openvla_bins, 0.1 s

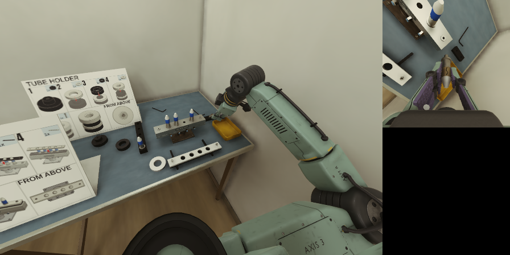R 125 -59 593, -13 29 95, 28 -90 32, 18. Base. Head -16 43. Camera 493, 0 -73 -68

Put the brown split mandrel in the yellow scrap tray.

138 131 134 124 141 167 0 128 128 128 128 128
